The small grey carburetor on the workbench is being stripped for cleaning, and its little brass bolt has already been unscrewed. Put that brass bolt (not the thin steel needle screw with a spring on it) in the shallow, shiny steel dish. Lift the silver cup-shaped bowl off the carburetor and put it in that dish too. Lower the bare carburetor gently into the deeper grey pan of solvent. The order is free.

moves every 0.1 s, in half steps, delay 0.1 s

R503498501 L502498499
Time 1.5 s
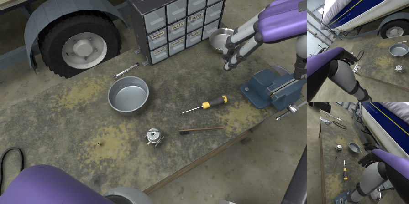C561 R572628345500600501404500529168t526482716i537682718m507683719r478684713l451681680e725584332 L478582248500600500596500471168t526518716i537318718m507317719r478316713l451319680e478556133

Ri499500500m500497500
Ri496500500m500466497r500482502l500496502
Ri493500499m501423474r501428488l503461511
R503498498i492500499m503406433r503397448l510407492
Ri494501499m503433425r504413407l513394444
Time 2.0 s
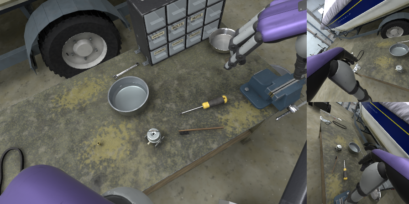C561 R572628345501600500404501529135t526481716i530682718m508604690r479609698l455634691e724583332 L478582248500600500596500471168t526518716i537318718m507317719r478316713l451319680e478556133

Rm503472447r504461420l509433421
Rl502482438 L503498498
Rm501498489l500501476
Rm500500492r500500496l500503492
Rt500501500i499496501l501501495
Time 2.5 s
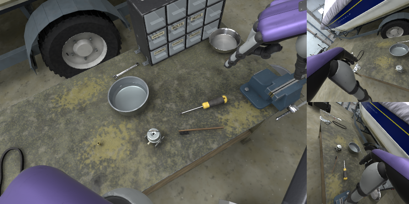C561 R572628345501600501404500529122t526481716i527683717m511576632r483570617l462567609e725584332 L478582248500600500596500471168t526518716i537318718m507317719r478316713l451319680e478556133

R491502496t500509501i499483502
R469508491t500512501i500481502
R440516484t500516501i500485501
R415518478501502502500t500514500i500488500
R409518475t500513500i500488500
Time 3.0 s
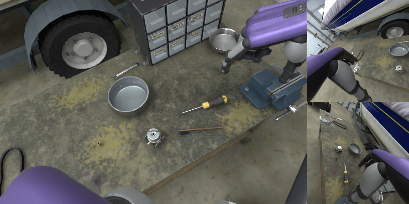C561 R560632342502600500405502530093t527499718i526660720m511576630r483570615l463568605e712582345 L478582248500600500596500471168t526518716i537318718m507317719r478316713l451319680e478557133

R414514476t500513500i500489500
R424512478t500514500i500488500e401462580
R439508480t500512500i500488500
R454506485499500510500t500511500i500488500
R461504486t500511500i500488500e448476533
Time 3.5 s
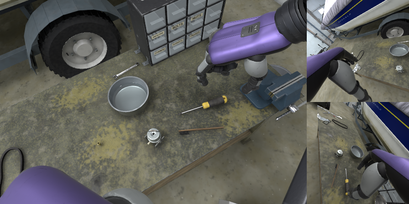C561 R541637337504600502405504531064t527519717i526640719m511576630r483570615l463568605e689572364 L478582248500600500596500471168t526518716i537318718m507317719r478316713l451319680e478557133

R462506487t500510500i500488500
R462506490498500508500t500510500i500488500e445484525
R465506493t500509500i500488500
R465504493t500510500i500488500e452540501
R464506491t500510500i500487500e453578484
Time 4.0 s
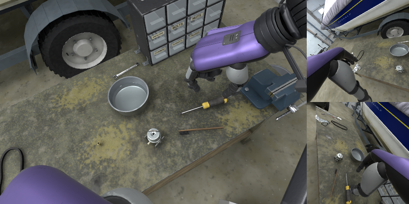C561 R531639334503600501405502531039t526534718i527622720m511576630r483570615l463568605e677568370 L478582248500600500596500471168t526518716i537318718m507317719r478316713l451319680e478557133

R462506490499502505500t500510500i500487500e451596473
R459506489499502505500t500511500i500494500e444598468
R449510484t500513500i500494500
R439514483t500507500i500498499
R427514483t501506498i501488497m500500498r500501498l501501497
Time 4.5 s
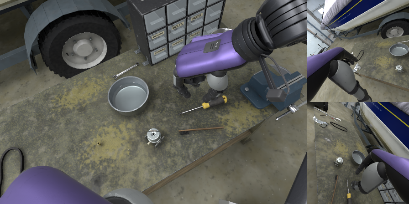C561 R518643331503600501405502532016t527551718i527610720m511576630r483570615l463568605e663588364 L478582248500600500596500471168t526518716i537318718m507317719r478316713l451319680e478557133

R417514477t500502500i500499500m500500501r500500501l501500499
R407518472500502507500t499503501i499501501m500500501r500500501
R401522470t499501501
R398526469501502506500t500502499i500497499m500500499
R399522471t500501500i500501500m499500500
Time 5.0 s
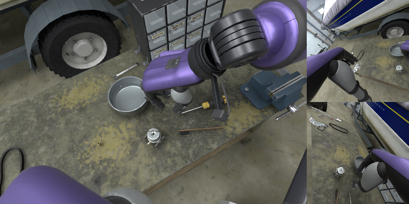C561 R493649325504600500406503534011t526554717i527608720m511576630r483570616l463568604e635605354 L478582248500600500596500471168t526518716i537318718m507317719r478316713l451319680e478556133

R402518472t500501500i500501500m499500500
R401520475501502509500m500500501
R399522474i499501500
R400522476501502509500
R401520475
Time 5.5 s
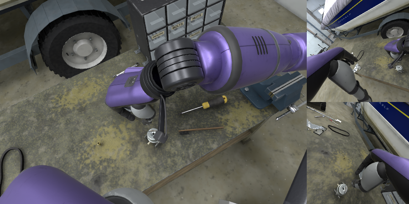C561 R466656318504600500406504535011t526555717i527608719m511576631r483570616l463568604e609613342 L478582248500600500596500471168t526518716i537318718m507317719r478316713l451319680e478556133

R400522473501504509500
R401528470
R405534473
R416540475503502510500
R428542480
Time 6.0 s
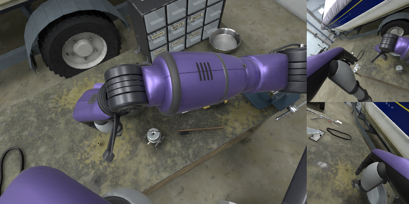C561 R443664311505600499407505536011t526555717i527608719m511576631r483570616l463568604e590614331 L478582248500600500596500471168t526518716i537318718m507317719r478316713l451319680e478556133

R442540485e460506461
R460532491
R476520495502504511500
R489506497
hold
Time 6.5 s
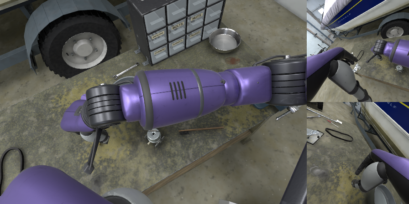C561 R430672309503600500407503537011t526555717i527608719m511576631r483570616l463568604e580614322 L478582248500600500596500471168t526518716i537318718m507317719r478316713l451319680e478557133

R503498498501500506500
hold
R500504500
R488520500
R480538498
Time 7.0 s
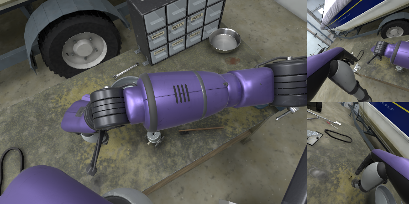C561 R429674309501600500407500537011t526555717i527608719m511576631r483570616l463568604e581615321 L478582248500600500596500471168t526518716i537318718m507317719r478316713l451319680e478556133

R480546498
R489542502
R497534502
R501528502
R502514499
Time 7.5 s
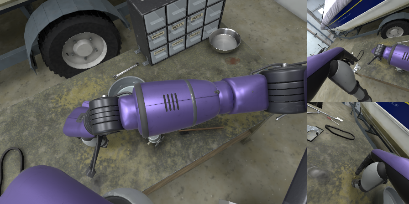C561 R425685309502600500407501537011t526555717i527608719m511576631r483570616l463568604e579617317 L478582248500600500596500471168t526518716i537318718m507317719r478316713l451319680e478557133

hold
R503496501
R503498501501500502500
Rt500505500i500495500
hold
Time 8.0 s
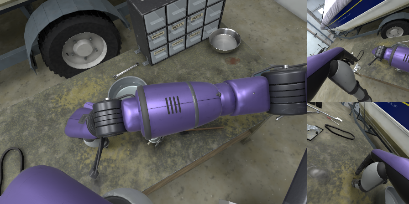C561 R426686309500600501407500537010t526556717i527607720m511576631r483570616l463568604e580617317 L478582248500600500596500471168t526518716i537318718m507317719r478316713l451319680e478557133

hold
Rt500504500i501495500
Rt500504500i501495500
Ri501495500
Rt499504500i500495500
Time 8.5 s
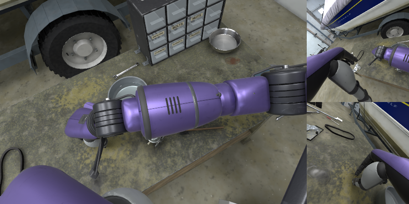C561 R426686309500600501407500537000t527563718i528599720m511576631r483570616l463568604e580617317 L478582248500600500596500471168t526518716i537318718m507317719r478316713l451319680e478557133

Rt499500500i500499500m500500499
Rt500501499i500499499m500500497r500500498l500500498
Rm500500495r500501496l500501497
Rt501504499i500497499m500500495r500501496l500501496
Rm500500496r500501497
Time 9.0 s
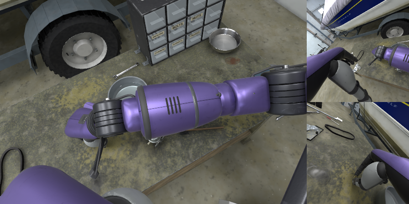C561 R426686309500600501407500537000t526563717i528598719m511576626r483571612l463569601e580617317 L478582248500600500596500471168t526518716i537318718m507317719r478316713l451319680e478557133

Rr500500498
Rl501500499
Rm500500499r500500499
hold
hold
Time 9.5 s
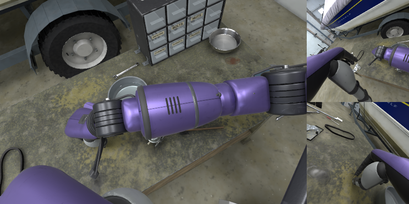C561 R426686309500600501407500537000t526564717i528598719m511577624r483571610l463569599e580617317 L478582248500600500596500471168t526518716i537318718m507317719r478316713l451319680e478557133

R502494499
hold
hold
R504498500
hold
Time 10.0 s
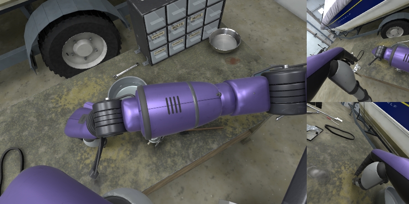C561 R426686309500600501407500537000t527564717i528598719m511577624r483571610l463569599e580617317 L478582248500600500596500471168t526518716i537318718m507317719r478316713l451319680e478557133

hold
R502484499
R502466499
R502448499e477480504
R503440498
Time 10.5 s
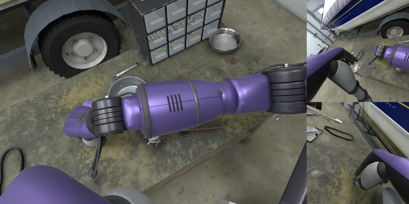C561 R426681309499600501407499538000t527564717i528598719m511577624r483571610l463569599e580617318 L478582248500600500596500471168t526518716i537318718m507317719r478316713l451319680e478557133

R502446499
R500458500
R498474501
hold
R502496499
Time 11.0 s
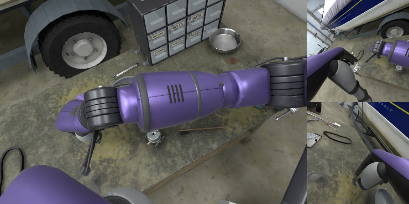C561 R425671309500600501407499537000t527564717i528598719m511577624r483571610l463569599e578614321 L478582248500600500596500471168t526518716i537318718m507317719r478316713l451319680e478557133

hold
hold
R513484506500504500500
R526466513500512500500
R546450526500520500500
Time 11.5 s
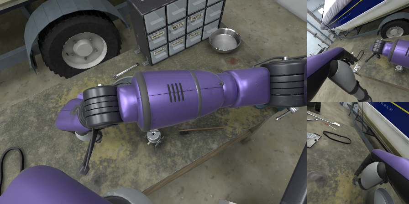C561 R428668310499600501409499541000t527564717i528598719m511577624r483571610l463569599e580614322 L478582248500600500596500471168t526518716i537318718m507317719r478316713l451319680e478557133

R567448539500528500500
R582460552499532498500
R590482558499530494500e533504520
R593498563498530492500
R597502566499530491500
